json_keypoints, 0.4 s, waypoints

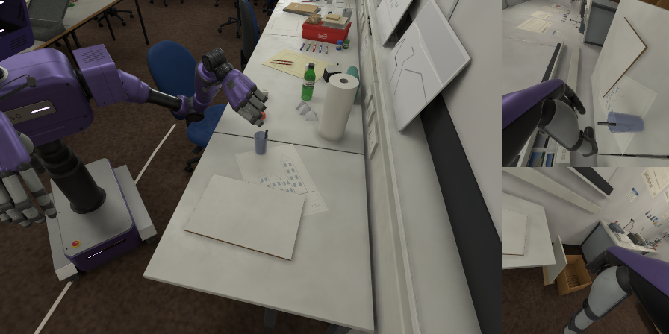R 661 52 320, 0 0 -100, 100 0 0, 168, tips 26 -18 216, 37 182 218, 7 183 219, -22 184 213, -49 181 180. L 591 877 186, 45 56 -70, -88 43 -22, 25, tips 29 -46 196, 29 -118 198, 11 -76 130, -17 -71 115, -38 -68 105. Camera 1433 297 977, -58 36 -73, 53 85 0
{"right": {"points": [660.6, 52.0, 439.8, 566.7, 51.9, 319.8, 754.7, 51.8, 319.9], "thumb": [26.2, -18.4, 216.2], "index": [36.9, 182.3, 218.3], "middle": [6.9, 183.1, 219.3], "ring": [-21.9, 183.8, 212.8], "little": [-49.1, 180.7, 180.0]}, "left": {"points": [537.5, 810.5, 270.4, 571.3, 886.8, 181.4, 610.6, 867.7, 191.2], "thumb": [29.1, -46.2, 195.7], "index": [28.7, -118.5, 197.8], "middle": [10.8, -75.9, 129.7], "ring": [-17.4, -70.6, 115.4], "little": [-37.5, -68.4, 104.5]}}

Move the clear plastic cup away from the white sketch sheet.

{"right": {"points": [660.6, 52.0, 439.9, 566.6, 51.9, 319.9, 754.6, 51.8, 319.9]}, "left": {"points": [543.7, 830.0, 295.6, 561.6, 875.3, 183.7, 604.0, 870.2, 197.4], "thumb": [29.0, -46.3, 195.7], "index": [28.5, -118.2, 197.7], "middle": [11.0, -76.6, 129.2], "ring": [-17.5, -70.6, 115.4], "little": [-37.1, -68.4, 104.7]}}
